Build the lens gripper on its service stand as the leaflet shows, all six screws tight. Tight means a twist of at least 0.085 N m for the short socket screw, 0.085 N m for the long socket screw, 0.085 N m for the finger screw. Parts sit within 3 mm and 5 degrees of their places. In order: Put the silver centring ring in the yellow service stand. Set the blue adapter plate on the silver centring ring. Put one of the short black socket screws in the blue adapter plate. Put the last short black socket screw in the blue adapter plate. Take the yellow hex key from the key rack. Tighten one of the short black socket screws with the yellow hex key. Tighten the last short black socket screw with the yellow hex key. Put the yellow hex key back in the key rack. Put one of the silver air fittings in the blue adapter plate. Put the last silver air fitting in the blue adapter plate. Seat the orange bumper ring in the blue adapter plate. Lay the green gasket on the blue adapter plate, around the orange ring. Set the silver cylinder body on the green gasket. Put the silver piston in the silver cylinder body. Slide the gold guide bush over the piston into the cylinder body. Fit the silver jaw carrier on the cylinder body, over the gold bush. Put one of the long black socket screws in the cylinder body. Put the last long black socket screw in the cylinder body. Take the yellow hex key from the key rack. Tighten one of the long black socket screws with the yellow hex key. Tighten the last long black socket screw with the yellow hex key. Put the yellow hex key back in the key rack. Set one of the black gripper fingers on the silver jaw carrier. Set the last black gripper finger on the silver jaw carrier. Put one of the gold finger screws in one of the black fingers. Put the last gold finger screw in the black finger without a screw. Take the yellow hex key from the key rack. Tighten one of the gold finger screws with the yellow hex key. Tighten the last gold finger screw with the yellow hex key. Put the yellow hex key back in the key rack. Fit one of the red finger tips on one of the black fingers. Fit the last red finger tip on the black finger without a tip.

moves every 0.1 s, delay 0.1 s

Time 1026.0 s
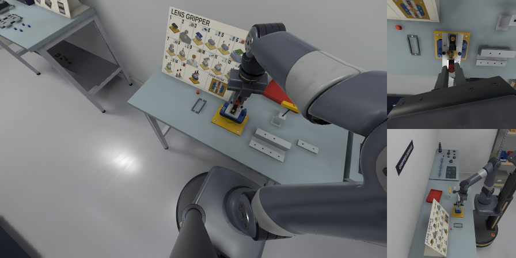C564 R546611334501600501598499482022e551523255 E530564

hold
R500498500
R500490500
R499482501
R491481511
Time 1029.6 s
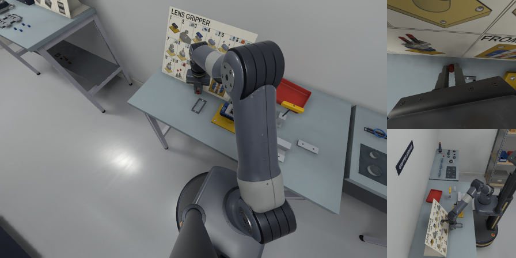C564 R510651380500600501598500483015e532553309 E530564

hold
R501497499
R500489499
R501480498
R507469493
R515461487
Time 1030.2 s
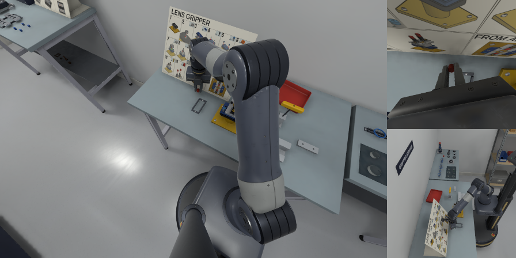C564 R511646379500600501598500483015e532551307 E530564

R522461481
R526465477
R528468475
R529469474
R530470473
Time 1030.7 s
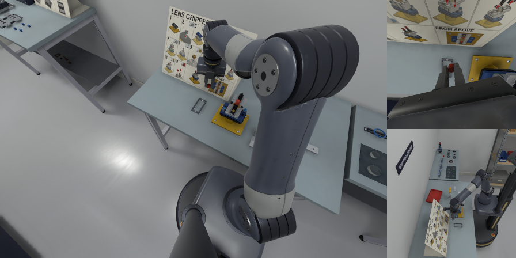C564 R523626369500600501598500483015e540537293 E530564

R530470473
R530470474
R530470473
R530471473
R530474473
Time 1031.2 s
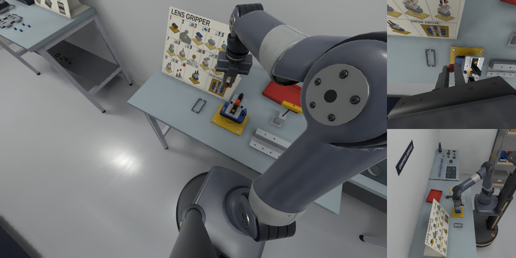C564 R539610354500600501598500483015e548528275 E530564

R530482474
R526493478
R515502487
R505508495
R501508499
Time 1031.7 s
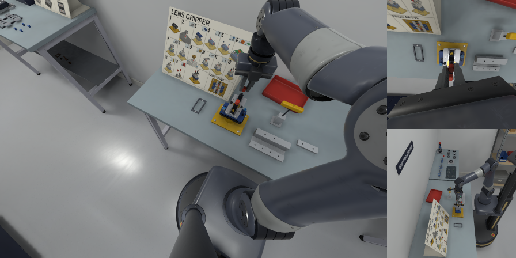C564 R551605344500600501598500483015e552524263 E530564

R500504500
R500501500
hold
R501500499
hold
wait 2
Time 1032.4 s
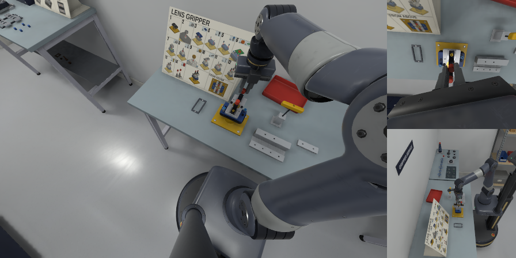C564 R551607344500600501598500483015e552524263 E530564

R500501499
R500503499
R500505499
R501505500
R501504500
hold
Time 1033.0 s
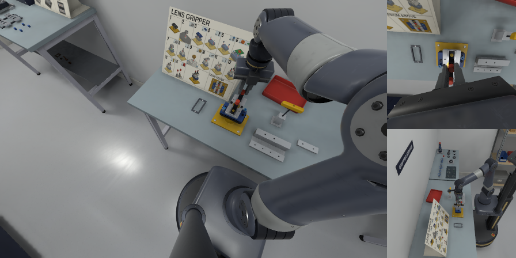C564 R551609344500600501598500483015e552524264 E530564

hold
R500504499
R500507499
R500508499
R500509499
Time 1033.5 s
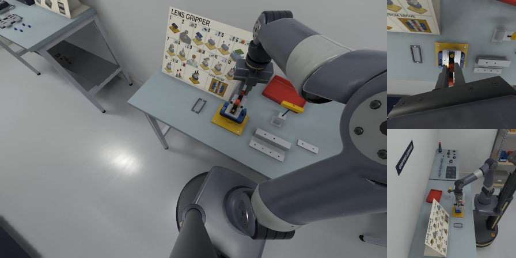C564 R551610344500600501598500483015e552524264 E530564

R501509499
hold
hold
R500501499
R500498499
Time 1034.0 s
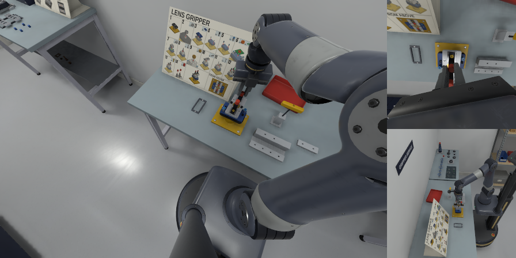C564 R551611344500600501598500483015e552524265 E530564

hold
R500497499
hold
hold
R500499499
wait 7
R500499499500500500515
hold
hold
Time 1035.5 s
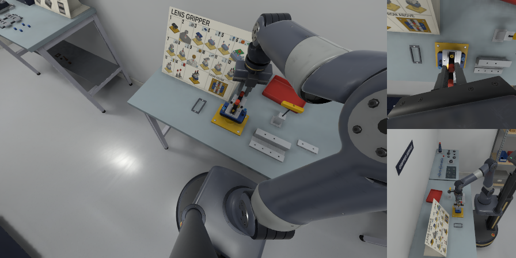C564 R551611344500600501598500483023e552524265 E530564

R501500499
R501497499
R501485499
R501472499
R504461497
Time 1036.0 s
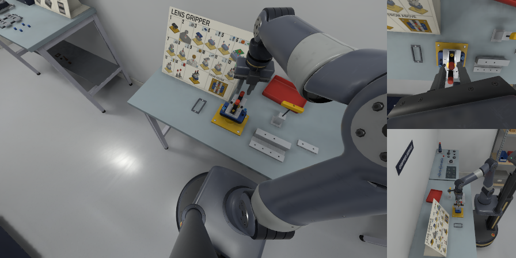C564 R551607344500600501598500483030e552524264 E530564

R509455494
R517454490
R522460488
R521470488
R517480490
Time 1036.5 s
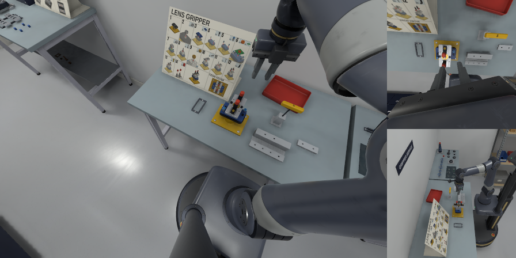C564 R559584340500600501598500483030e553523256 E530564

R510491494
R504497498
hold
hold
hold
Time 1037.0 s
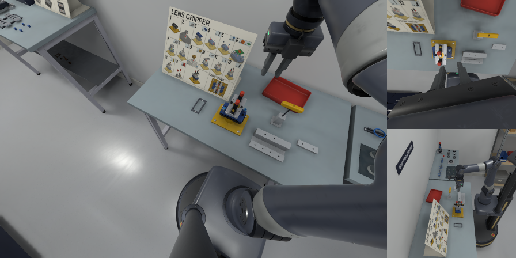C564 R562581338500600501598500483030e553522254 E530564

hold
hold
hold
hold
hold
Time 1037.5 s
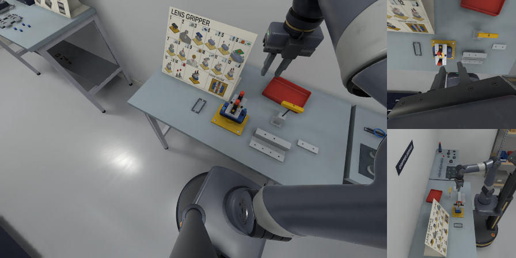C564 R562581338500600501598500483030e553522254 E530564

done
